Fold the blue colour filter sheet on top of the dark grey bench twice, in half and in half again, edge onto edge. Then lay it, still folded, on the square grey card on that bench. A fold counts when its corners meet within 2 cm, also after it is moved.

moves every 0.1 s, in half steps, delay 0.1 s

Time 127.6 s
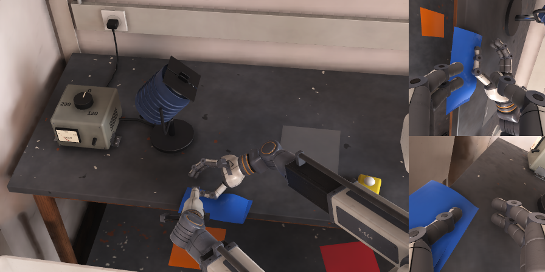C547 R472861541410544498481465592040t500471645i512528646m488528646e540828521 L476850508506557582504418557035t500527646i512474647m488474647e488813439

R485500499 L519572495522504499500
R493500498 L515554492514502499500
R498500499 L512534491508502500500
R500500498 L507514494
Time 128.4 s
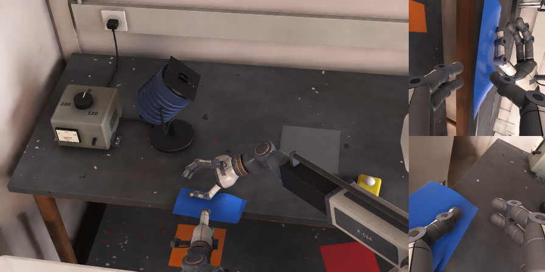C547 R469861541410544498481465592040t500471645i512528646m488528646e538828521 L480865507509544590504410543035t500527646i512474647m488474647e490827435

hold
L496498501500506502500t500495500i500506500m500506500
Rt500497501 L490498500501512504500
L483500504502518508500t500499500i500501500m500501500
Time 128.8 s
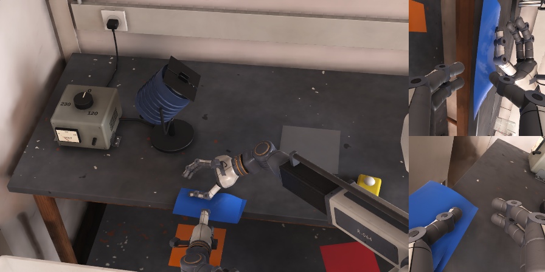C547 R469861541410544498481465592040t500471645i512528646m488528646e538828521 L479865508512544589507410543028t500523646i512478647m488478647e487828436

L479502507503522512500t500496499i500503499m500503499
L478502512505526511500t500499500i500501500m500501500
L481502515505526511500t500496499i500504499m500504499
L486500520504520509500
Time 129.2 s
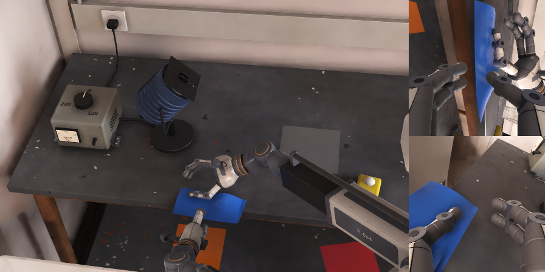C547 R469861541410544498481465592040t500471646i512528646m488528646e538828521 L475865510523542587521410538024t500521645i512480646m488480646e477829440

L493498522501514506500t500497500i500504500m500504500
L500498516500508502500t500497501i500504501m500504501
L503498512t500497501
Lt500496500i500505500m500505500
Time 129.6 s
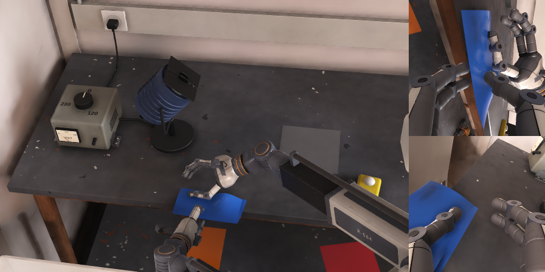C547 R469861541410544498481465592040t500471646i512528646m488528646e538828521 L474866514528542586526410536016t500517646i512484647m488484647e474830444

Lt500495500i500506500m500506500
Rt500498500 Lt500495500i500506500m500506500
Lt500495500i500506500m500506500
L500496500t500495500i500506500m500506500
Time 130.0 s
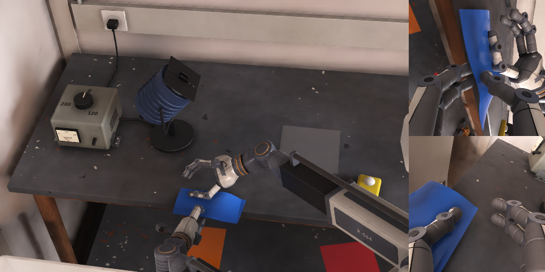C547 R469861541410544498481465592040t500471645i512528646m488528646e538828521 L474866514528542586526410536004t500512646i512490647m488490647e474830444

Lt500495500i500506500m500506500
Lt500495500i500507499m500506500
L501496498t500493499i500509498m500506499
Lt500495498i500507497m500504498
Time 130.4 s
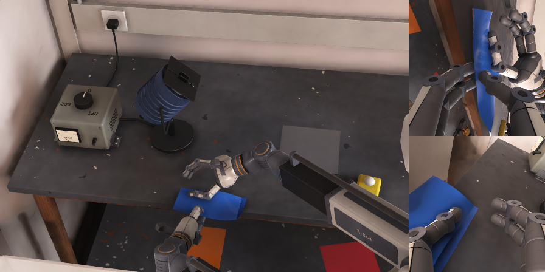C547 R469861541410544498481465592040t500471645i512528646m488528646e538828521 L474865514528542586526410536000t500510647i512491649m488494648e474830444

Lt500492497i500508497m500506498
hold
Rt500497501 Li500509497m500506498
hold
hold
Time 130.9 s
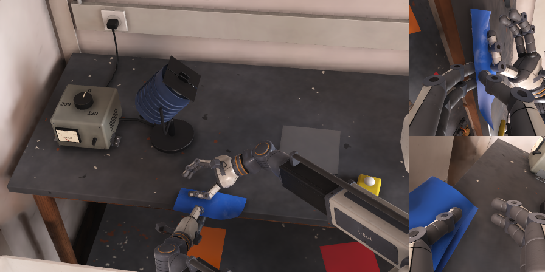C547 R469861541410544498481465592040t500471645i512528646m488528646e538828521 L474865514528542586526410536000t500511647i512492649m488495648e474830444

hold
R501494498
R501486498
R502472500 Lm500506497
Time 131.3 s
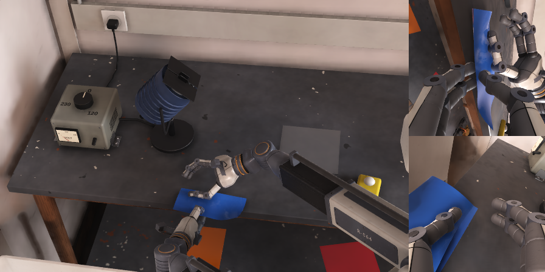C547 R469860541410544498481465592042t500469646i512528646m488528646e538827521 L474865514528542586526410536000t500511647i512492649m488494648e474830444

R502464500500502500500t500501500
R504460501500504500500t500502499 L502498500500498502500
R508462500500504502500 L502498501500496502500
R518470500500504502500 L502498501500492500500
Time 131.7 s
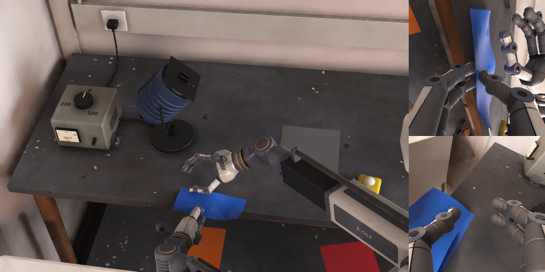C547 R470853541410544500483465592040t500470645i512528646m488528646e539821520 L474865514527542587526410536000t500511647i512492649m488494648e475830444

R527478500500504500500 L503498503500488500500
R533488498500504500500 L505498503500486500500
R536492497 L505498505500486500500
R536498497 L505498505500486500500
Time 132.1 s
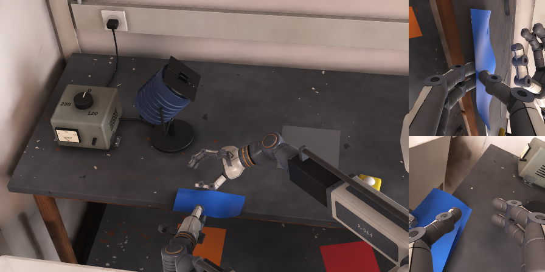C547 R476850541410543502486465593040t500471645i512528646m488528646e544819518 L475865515519542589522410538000t500510647i512492649m488494648e479829443

R533500498 L505498505500484500500
R522500499 L505498505500486500500
R515498501 L505498503500488500500
R508498500 L502498501500490502500
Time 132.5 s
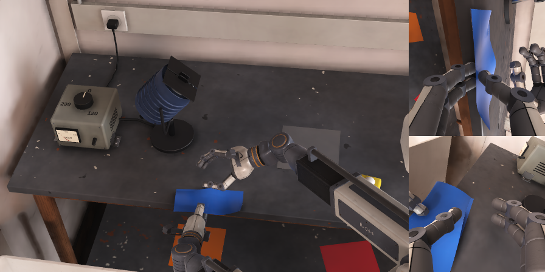C547 R481851541410543502486465593040t500471645i512528646m488528646e549819518 L475865516511542590518410540000t500510647i512492649m488494648e484829443

L500498502
L502498501500498500500
L502498500
hold
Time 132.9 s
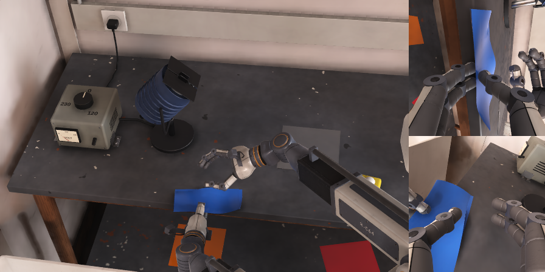C547 R481851541410543502486465593040t500471645i512528646m488528646e549819518 L475865517508542590517410540000t500510647i512492649m488494648e485829443

hold
hold
R497502497
R493506496
R489512497
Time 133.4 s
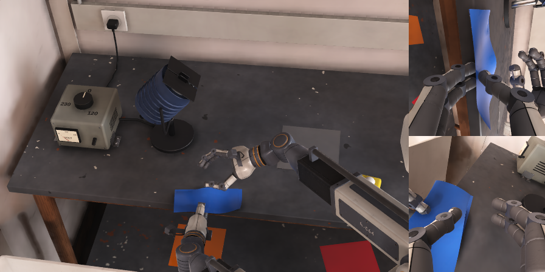C547 R481851541410544502485465593040t500471645i512528646m488528646e548820518 L475865516508542590517410540000t500510647i512492649m488494648e485829443

R487514497
R487518499
R491520498
R498522499
